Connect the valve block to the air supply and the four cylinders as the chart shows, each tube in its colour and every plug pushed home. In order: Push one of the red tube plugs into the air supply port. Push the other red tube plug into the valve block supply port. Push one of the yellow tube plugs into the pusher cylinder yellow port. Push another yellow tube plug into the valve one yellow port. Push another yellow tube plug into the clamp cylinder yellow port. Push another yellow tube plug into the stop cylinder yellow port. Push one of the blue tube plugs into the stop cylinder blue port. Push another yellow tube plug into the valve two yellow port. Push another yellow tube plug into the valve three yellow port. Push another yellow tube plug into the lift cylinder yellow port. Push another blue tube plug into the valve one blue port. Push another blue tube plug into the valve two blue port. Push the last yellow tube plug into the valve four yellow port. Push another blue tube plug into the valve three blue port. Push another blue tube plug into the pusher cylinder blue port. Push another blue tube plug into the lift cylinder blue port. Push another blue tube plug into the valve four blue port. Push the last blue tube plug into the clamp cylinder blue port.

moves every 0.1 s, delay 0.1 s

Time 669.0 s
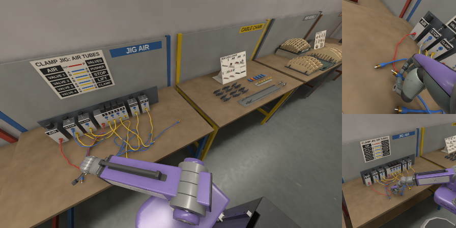C547 R374702321497600491419503559000t517537603i519560603m507532570r492528565l483531557e424645306

hold
hold
hold
R501499500
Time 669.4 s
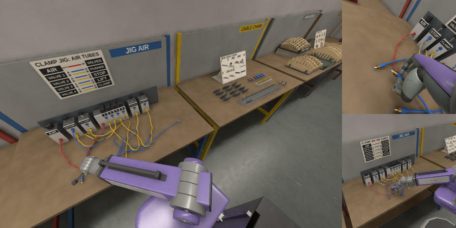C547 R377700316497600491419503559000t517537603i519560603m507532570r492528565l483531557e427644301

R501498501
R502494507499505500500
R503488514499510500500
R505480522498517500500
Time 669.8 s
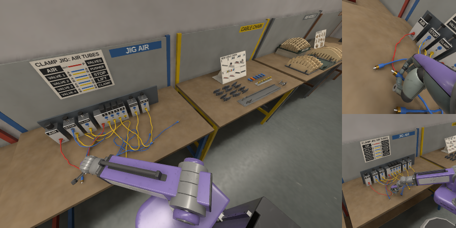C547 R378698318496599490422503563000t517537603i519560603m507532570r492528565l483531557e427642302

R507474527498522499500
R508472532497526499500
R508473534497528499500
R507479535497529500500
